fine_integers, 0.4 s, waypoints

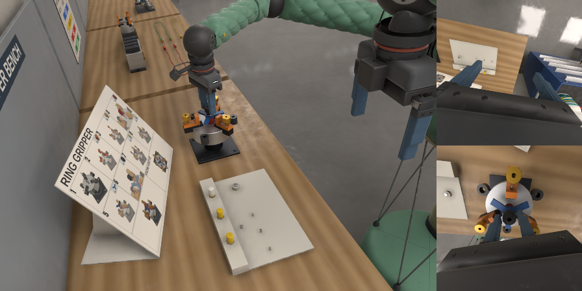R 834 -229 156, 0 0 -100, 36 -93 0, 35. L 655 301 376, 0 0 -100, 0 100 0, 110. Camera 964 657 686, -13 -78 -61, -97 24 -10
83353,-22876,15624,30838,5761,-35,3471,65473,30145,37569,6,-31393,-2,11000

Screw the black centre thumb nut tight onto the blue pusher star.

83336,-22898,15580,25312,18649,-88,3471,65495,30174,37545,13,-31402,-20,11000
